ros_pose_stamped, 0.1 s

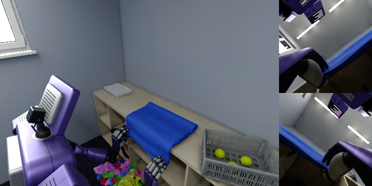R 808 -223 661, 91 -1 41, -41 0 91, 33, tips 26 52 217, 36 111 219, 7 112 219, -22 107 213, -49 111 191. L 813 266 664, 90 1 43, 43 0 -90, 30, tips 26 -54 217, 37 -111 219, 7 -110 219, -22 -106 213, -48 -109 191. Camera 105 -878 1757, 55 71 -43, 77 -63 -4
right_pose: {position: {x: 0.8076, y: -0.2233, z: 0.6612}, orientation: {x: 0.385, y: 0.381, z: 0.592, w: 0.596}}
right_gripper: {position: 0.0331}
right_thumb: {thumb_x: 0.0263, thumb_y: 0.0522, thumb_z: 0.2174}
right_index: {index_x: 0.0363, index_y: 0.1109, index_z: 0.2188}
right_middle: {middle_x: 0.0069, middle_y: 0.1119, middle_z: 0.2187}
right_ring: {ring_x: -0.0219, ring_y: 0.1070, ring_z: 0.2125}
right_little: {little_x: -0.0485, little_y: 0.1107, little_z: 0.1911}
left_pose: {position: {x: 0.8135, y: 0.2658, z: 0.6636}, orientation: {x: -0.379, y: 0.377, z: -0.595, w: 0.600}}
left_gripper: {position: 0.0303}
left_thumb: {thumb_x: 0.0263, thumb_y: -0.0539, thumb_z: 0.2175}
left_index: {index_x: 0.0368, index_y: -0.1106, index_z: 0.2191}
left_middle: {middle_x: 0.0073, middle_y: -0.1103, middle_z: 0.2188}
left_ring: {ring_x: -0.0217, ring_y: -0.1064, ring_z: 0.2129}
left_little: {little_x: -0.0480, little_y: -0.1094, little_z: 0.1913}

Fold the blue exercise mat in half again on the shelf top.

right_pose: {position: {x: 0.8010, y: -0.2240, z: 0.6656}, orientation: {x: 0.403, y: 0.400, z: 0.580, w: 0.584}}
right_gripper: {position: 0.0294}
right_thumb: {thumb_x: 0.0268, thumb_y: 0.0573, thumb_z: 0.2164}
right_index: {index_x: 0.0362, index_y: 0.1089, index_z: 0.2183}
right_middle: {middle_x: 0.0069, middle_y: 0.1099, middle_z: 0.2186}
right_ring: {ring_x: -0.0219, ring_y: 0.1073, ring_z: 0.2126}
right_little: {little_x: -0.0485, little_y: 0.1102, little_z: 0.1912}
left_pose: {position: {x: 0.8094, y: 0.2660, z: 0.6640}, orientation: {x: -0.375, y: 0.374, z: -0.597, w: 0.602}}
left_gripper: {position: 0.0285}
left_thumb: {thumb_x: 0.0263, thumb_y: -0.0565, thumb_z: 0.2169}
left_index: {index_x: 0.0368, index_y: -0.1101, index_z: 0.2189}
left_middle: {middle_x: 0.0073, middle_y: -0.1107, middle_z: 0.2189}
left_ring: {ring_x: -0.0217, ring_y: -0.1080, ring_z: 0.2129}
left_little: {little_x: -0.0481, little_y: -0.1117, little_z: 0.1912}
